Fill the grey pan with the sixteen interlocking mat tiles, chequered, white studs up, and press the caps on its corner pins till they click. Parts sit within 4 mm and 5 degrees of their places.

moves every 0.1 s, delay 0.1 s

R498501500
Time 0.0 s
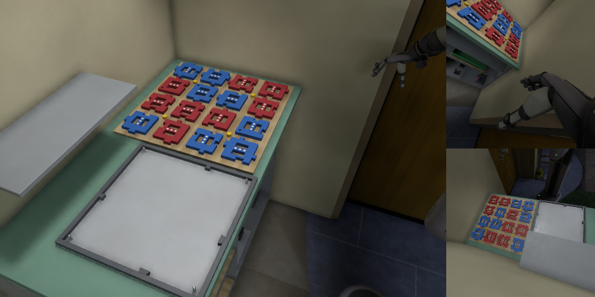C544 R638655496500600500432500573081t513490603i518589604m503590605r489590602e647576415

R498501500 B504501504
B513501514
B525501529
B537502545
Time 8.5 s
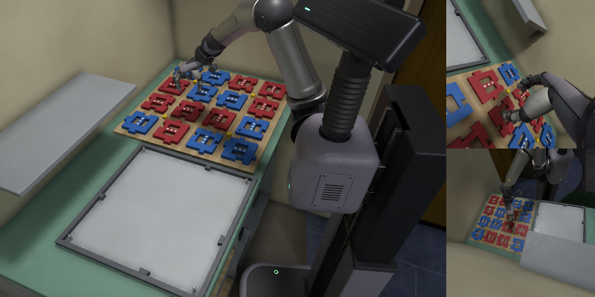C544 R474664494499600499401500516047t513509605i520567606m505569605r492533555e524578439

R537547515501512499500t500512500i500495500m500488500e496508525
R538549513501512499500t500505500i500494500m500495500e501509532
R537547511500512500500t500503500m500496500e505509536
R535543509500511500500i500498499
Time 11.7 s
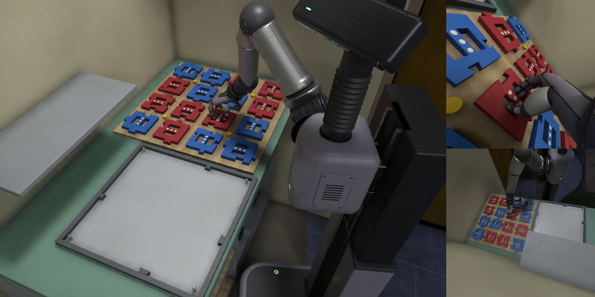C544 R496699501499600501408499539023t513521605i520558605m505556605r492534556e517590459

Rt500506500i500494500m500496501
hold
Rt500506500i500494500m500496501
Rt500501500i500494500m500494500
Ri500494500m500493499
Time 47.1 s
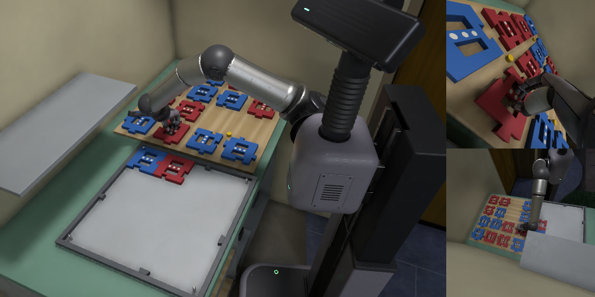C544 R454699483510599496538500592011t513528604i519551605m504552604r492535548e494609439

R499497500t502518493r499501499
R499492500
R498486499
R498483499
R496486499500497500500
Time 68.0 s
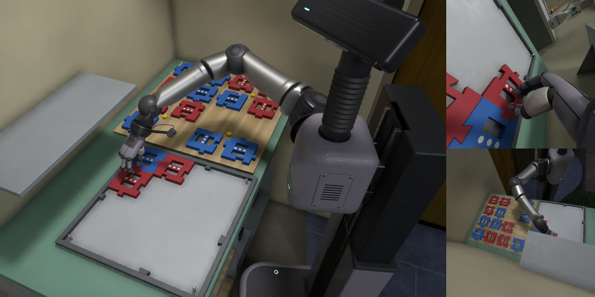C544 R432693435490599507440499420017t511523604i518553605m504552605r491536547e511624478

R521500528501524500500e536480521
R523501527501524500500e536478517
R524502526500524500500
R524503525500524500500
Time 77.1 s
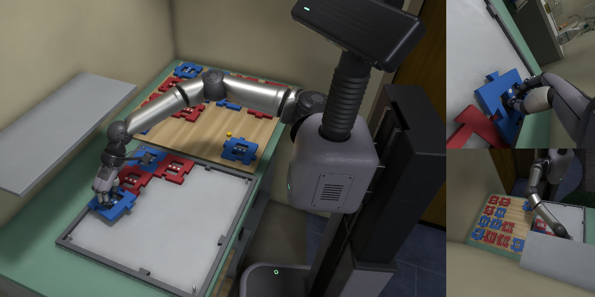C544 R418696403489599505461500408009t519527605i519550606m508548604r491536546e491635453

Rt500531485m496488494
R498502500
Rt498530486m498490495
Ri498482492m501493497
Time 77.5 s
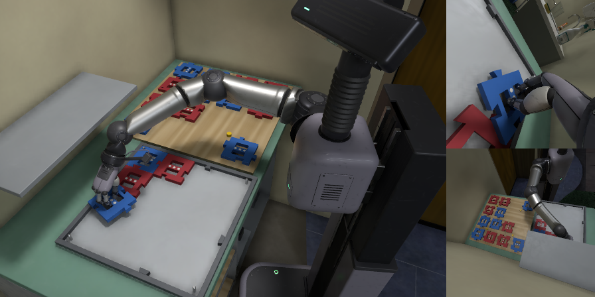C544 R418696403489599505461500408008t519528605i519551606m503546604r491536546e491635454

hold
Rt497530486
hold
hold
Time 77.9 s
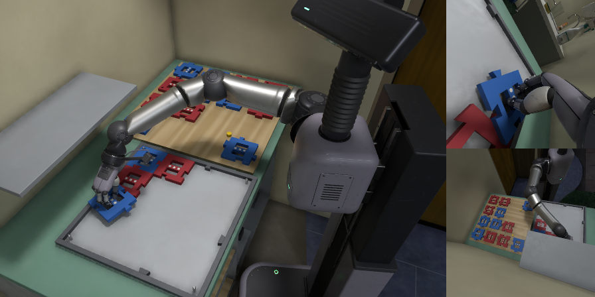C544 R418696403489599505461500408009t518528605i519551606m504546604r491536546e491635454

R498500499t496530485
R498499499
R499499496t495529485
R500500491500500501500
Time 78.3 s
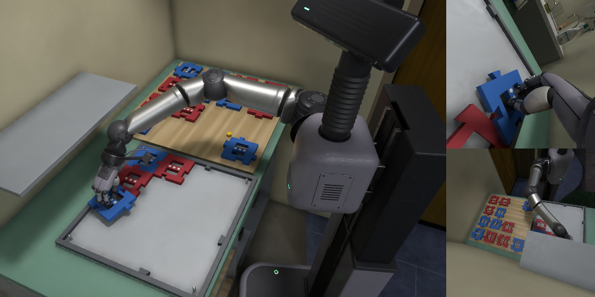C544 R418696403489599505461500408009t517528605i519551606m504547605r491536546e491635454

R502501485
R504502479500499502500e504494507
R505502477t499528487m500489494
R506502477500499502500
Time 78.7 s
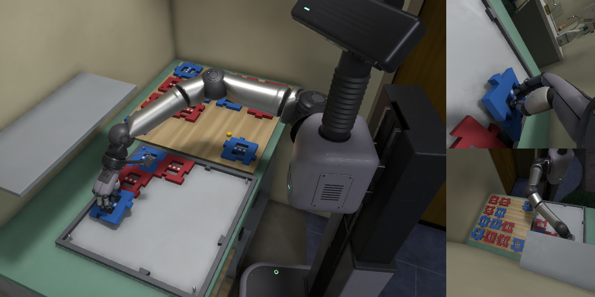C544 R420696398487599505461500408009t512529604i520551606m504549606r491536546e491634453

R505503481
R504504487500500501500
R502507493
R500509497
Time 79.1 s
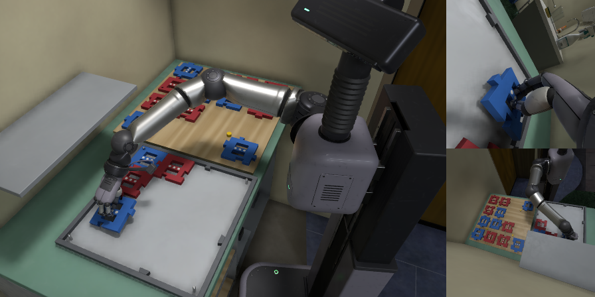C544 R422696393485599505461499408009t512529604i520551606m505549605r491536546e491633452

R499511498
R498512498
R497511498
R496510499
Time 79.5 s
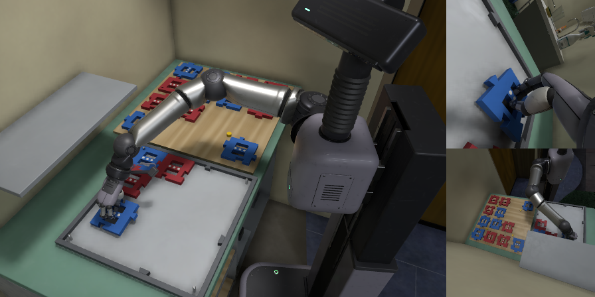C544 R422698393485599505461499408009t512528604i519550605m505548604r491536546e490634452

R496508500i498484493m500490496
R497507500
hold
Ri496487494
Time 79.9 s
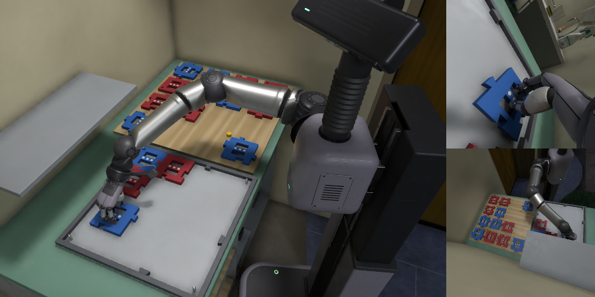C544 R422700393485599505461498408009t512527605i521549605m505548604r491536546e490635451

Rt502531485
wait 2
Rt495495499i501505500m501506499
Rt494489499
Rt494486499i501505500m501506499
Rt497491500m500506501
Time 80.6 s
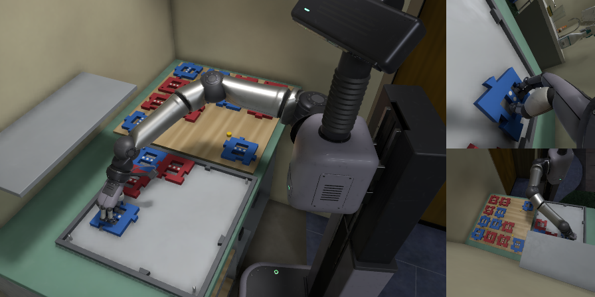C544 R422701393485599505461499408020t508521604i522553605m506553603r491536546e490635451

Rt500502500i498500500m499501501
Rt502510500i497499500m498499502
Rt502511500i497498500
Rt501505500i498499500m499498501
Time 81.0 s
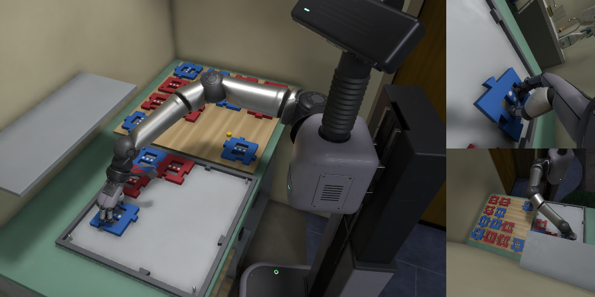C544 R422701393485599505461499408018t508523604i519554605m504554605r491536546e490635451

Rt500501500
Rt501500500
Rt502499500
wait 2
R497503500500500497500t499500500
R497504500500499495500t498501500
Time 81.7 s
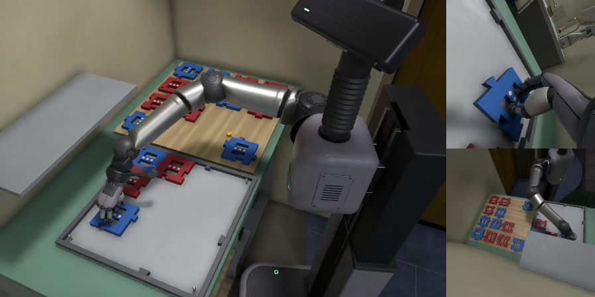C544 R422700393486599505461499408018t510523604i518553605m504553605r491536546e490635451

R497505501500499495500
R498506500
R498505500
R498505499500500499500m499500500
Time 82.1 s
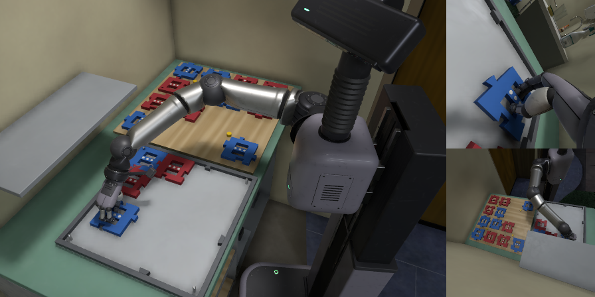C544 R422701393490599504462500407017t508524604i518553605m504553605r491536546e490637450

R498505499
Rm499501500
hold
Rm500502500
R497505500t505505500i502496500m503497500r501498509
R497506500
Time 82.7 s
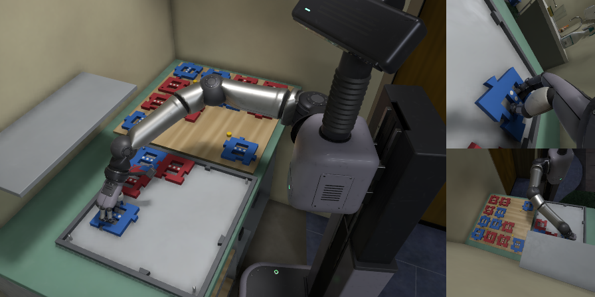C544 R422701393490599504462500407016t508524604i518553605m503553605r491536547e490637450

Rt503505500i501495500
Rt501505499i499498499m500500499
Rt502512496i499495498m499497498r500500498
Rt502517494i499492497m499494497
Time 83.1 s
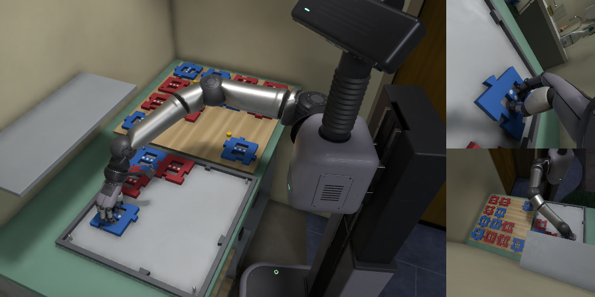C544 R422701393490599504462500408012t511527604i520551605m505551604r492534555e490637450

Ri499492497
Ri498491497m500493498r500500498
Rr500500498
R498502500r500500498
R498498500
R498493501500500500500m500493497r500500498
R498488501
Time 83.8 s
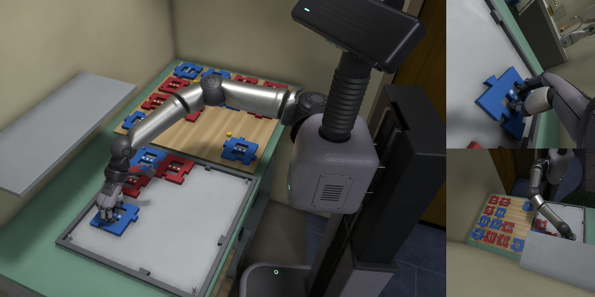C544 R422701393490599504462500407011t511527604i519551605m505551605r492534551e490636450

R496486504
R494489508r500501498
R490493513
R488496517501501500500
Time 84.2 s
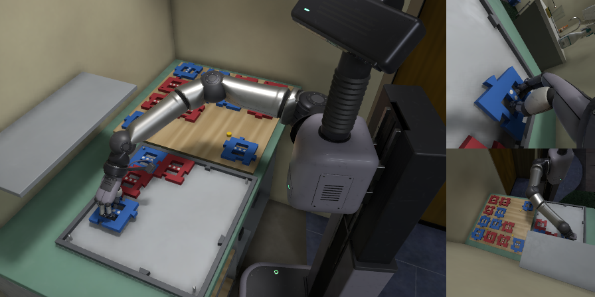C544 R421697395490599504462500408011t511527604i519551605m505551605r492535548e490635452

R487500519
R488502519i499492497r499501499
R490503515
R493504510
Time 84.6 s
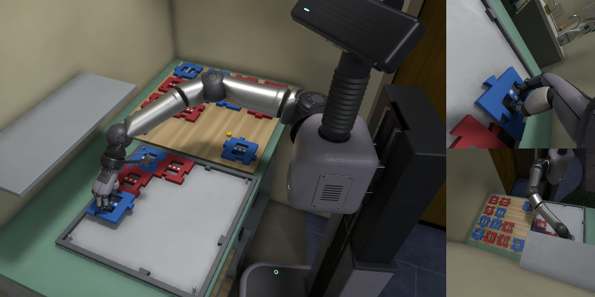C544 R418696401490599505461500408011t511527604i519551605m505551605r491536547e491636452

hold
hold
hold
R497502499499501500500
R497502499498502500500
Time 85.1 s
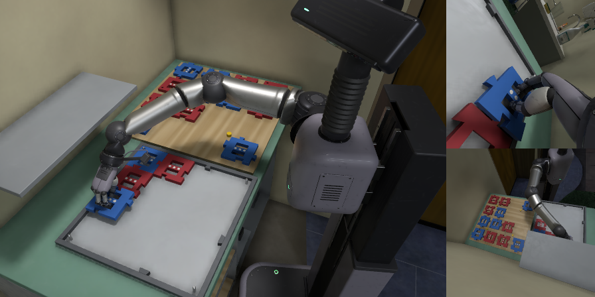C544 R417697403490599505461500408011t511527604i519551605m505551605r491536547e491636453

hold
hold
R498502499500501500500
hold
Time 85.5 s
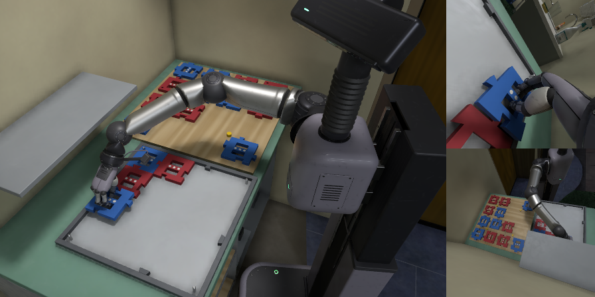C544 R417697403490599503460498409011t511527604i519551605m505551605r491536547e491637453

hold
R497501500
hold
hold
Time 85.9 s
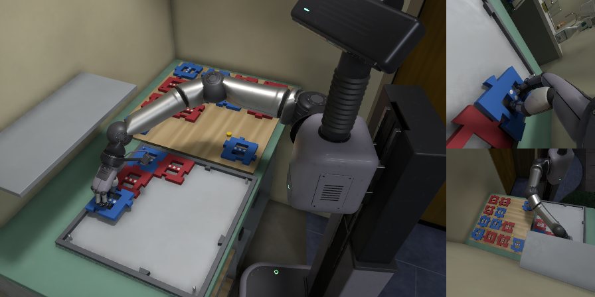C544 R417697403490599503459499409011t511527604i519551605m505551605r491536547e491636453

R498502499
R499503499
R499504499
R498505499
R497505499
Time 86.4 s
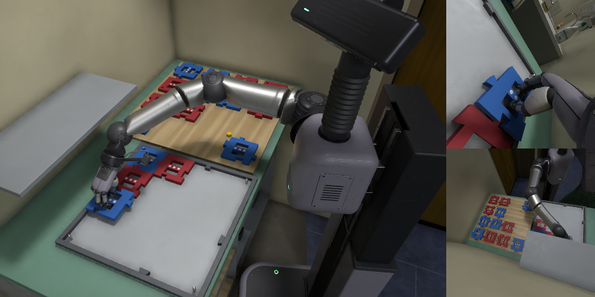C544 R417697403490599503459499409011t511527604i519551605m505551605r491536547e491637453

R497504499
hold
hold
R498503500500499500500
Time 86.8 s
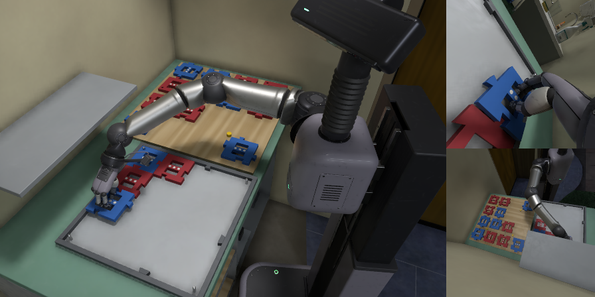C544 R417698403490599503459499409011t511527604i519551605m505551605r491536547e491637453

R498504500500499501500
R498505500
R498506500
R498507500
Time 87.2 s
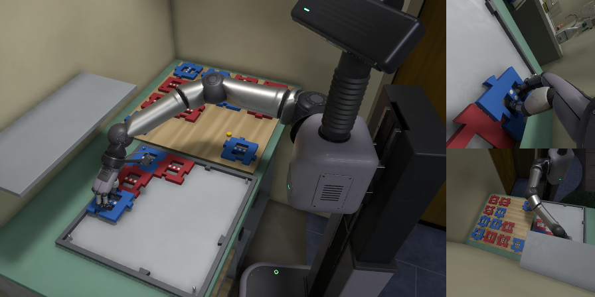C544 R417699403489599503460498408011t511528604i519551605m505551605r491536547e491638453

R498507500
R498507500
hold
hold
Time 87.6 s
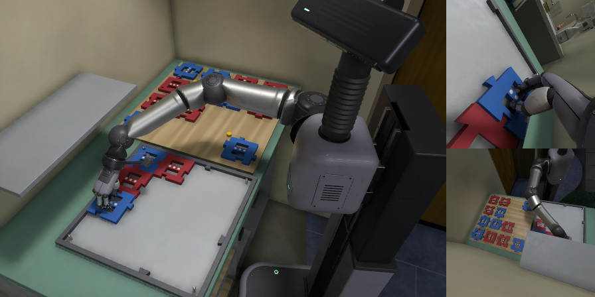C544 R417701403489599503460498408011t511528604i520551605m505552605r491536547e491638453

R498503499
hold
hold
hold
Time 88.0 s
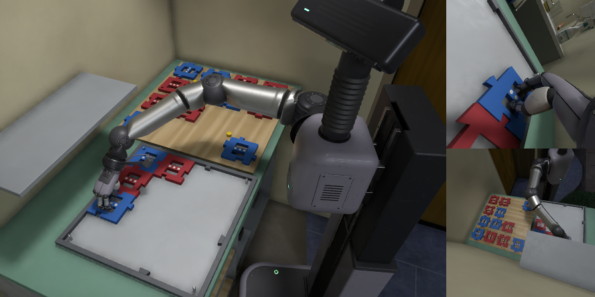C544 R417701403489599503460498408011t511528604i520551605m505552605r491536547e491638453

hold
Rt501515495i500493498m499491496
R498503500
R497504500
R497505500
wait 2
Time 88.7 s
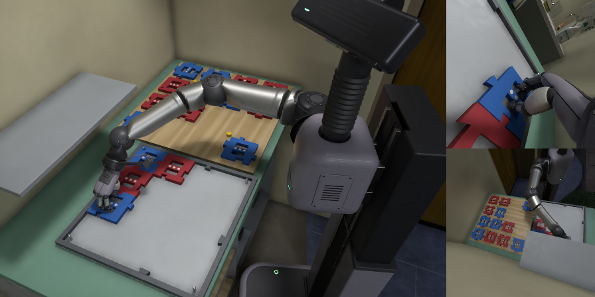C544 R417701403489599503460498408011t510528604i521551605m505551605r491536547e491639453

hold
Rt498493500i500503500m500504500
hold
Rt499492500i500503500
R497503499t499496500i501502500m501504500
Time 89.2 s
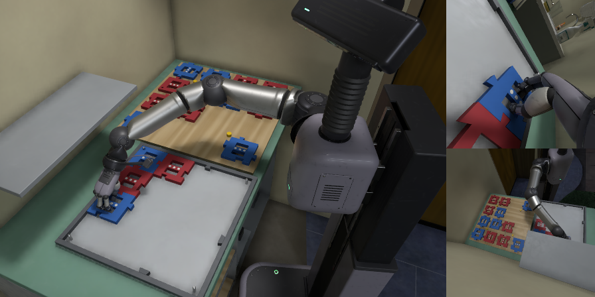C544 R417702403489599503460498408020t509521604i521554605m505553604r491536547e491639453

Rt500501500i501500500m501504501
Rt500504500i500499500
Rt501504500m500503502
Rt500502500m499502502
hold
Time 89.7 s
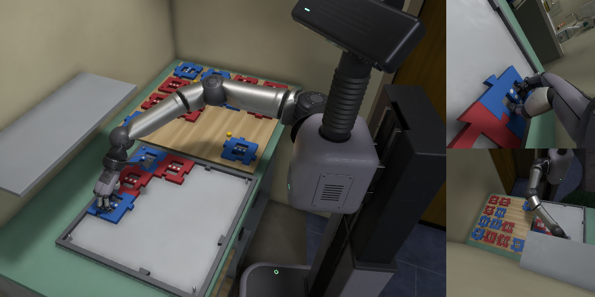C544 R417702403488599503460498409017t509524604i521554605m505553605r491536547e491639453

Rm499502501
hold
R497503499m499503501
Rm500504501
hold
R497502499m501505500
R497500498m502505500
R497497497
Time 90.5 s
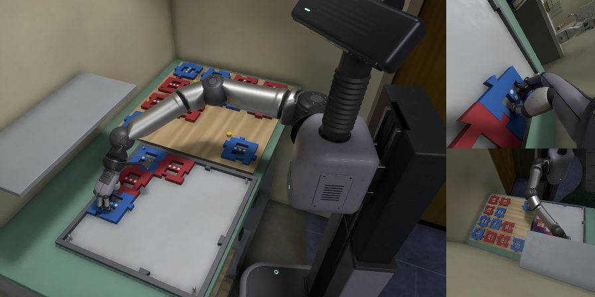C544 R417702403488599503460498408017t509524604i521554605m505553604r491536547e491639453

R497494497
R498492498t500499500m500501501
R498490500m499497501
R499491505i499500500m498496500e508493517
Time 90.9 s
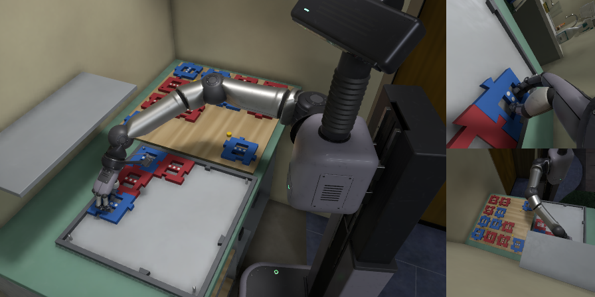C544 R417699403489599503460498408019t509523604i521554605m506556605r491536547e491637453

R502493513500503500500i498500500
R507495523500506500500
R512497533500509500500i498501500m499499500
R517496541501512500500
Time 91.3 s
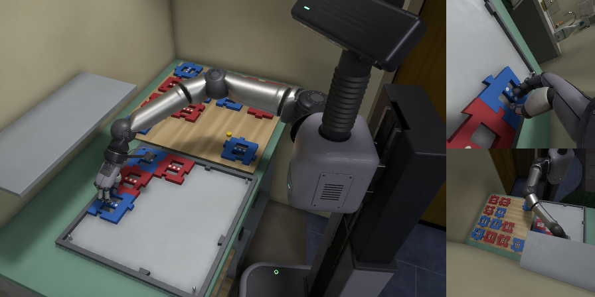C544 R420696409488599504455498411018t509523604i519554605m504553605r491536547e494635460

R522496548501514500500
R527495553501515500500
R531495557500515500500e550482551
R532496557500515500500e553487548
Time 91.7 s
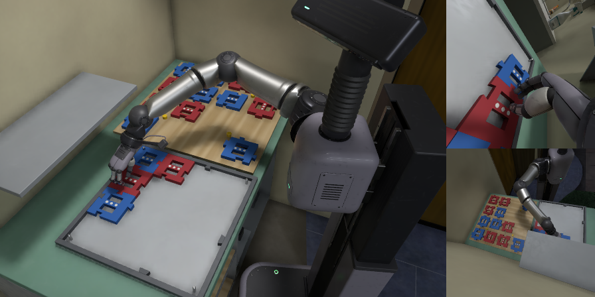C544 R428694426488599506441498419018t509523604i518555605m504553605r491536547e505628473

R530497556500514500500e553493543
R528498554501514500500e553496538
R528499554501514499500
R531501553501515499500
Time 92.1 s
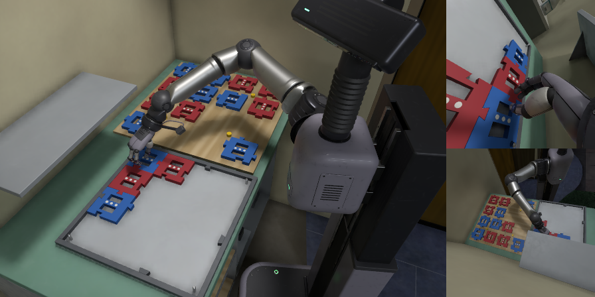C544 R438693444489599508429498429018t509523604i518555605m504553605r491536547e519626485

R533504552501515499500
R535505551501514500500
R534504550501514500500
R535502548501514500500
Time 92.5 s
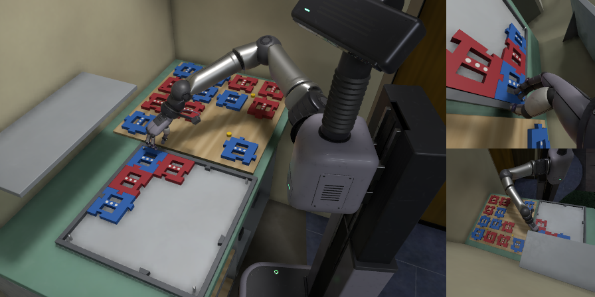C544 R450693462490599511419498442018t509523604i518555605m504553605r491536547e536629493

R537501547501514500500
R539502546501514499500
R539502547501514499500e567550502
R540503546501514499500e563549495
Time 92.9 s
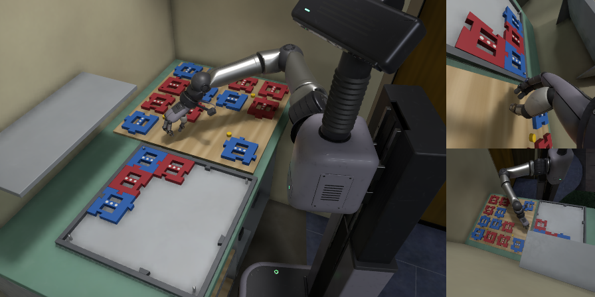C544 R462693477492599512411498455018t509523604i518555605m504553605r491536547e555641497

R540504546501514499500
R542504545502514499500
R544502544502514499500
R545501543502514500500
